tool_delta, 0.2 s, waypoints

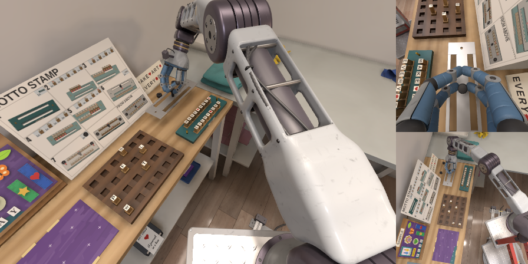R -114 492 602, -32 82 -48, -84 0 55, 0, tips 18 -4 145, 18 5 145, -18 15 146, -18 -13 146. Base. Head 2 52. Camera 578, 0 79 61, 100 0 0

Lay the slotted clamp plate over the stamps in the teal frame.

R505469493500500500500t500521487i500469479m500466481r500533480 B500500500 E501500
